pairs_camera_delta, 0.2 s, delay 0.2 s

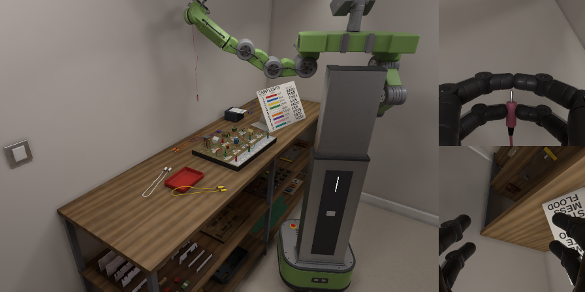R 804 -322 2098, -5 46 89, -100 4 -8, 90, tips 19 -53 147, 18 53 146, -18 53 147, -18 -53 147. L -106 -780 1723, 9 -54 84, 77 57 28, 0, tips 19 7 130, 18 -4 130, -18 -12 129, -18 11 129. Base. Camera 921, 0 -89 -47

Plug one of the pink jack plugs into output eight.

R: position x=+0 y=+0 z=+0 rotation rx=+0.0 ry=+0.0 rz=+0.1 grip=+1 thumb thumb_x=+0 thumb_y=+0 thumb_z=+0 index index_x=+0 index_y=+0 index_z=+1 middle middle_x=+0 middle_y=+0 middle_z=+0 ring ring_x=+0 ring_y=+0 ring_z=+0 | L: position x=+1 y=+0 z=+1 rotation rx=+0.1 ry=+0.0 rz=+0.1 thumb thumb_x=+0 thumb_y=-7 thumb_z=-4 index index_x=+0 index_y=+12 index_z=-8 middle middle_x=+0 middle_y=+9 middle_z=-5 ring ring_x=+0 ring_y=-9 ring_z=-5 | base forward=+0 left=+0 turn_left=+0.0
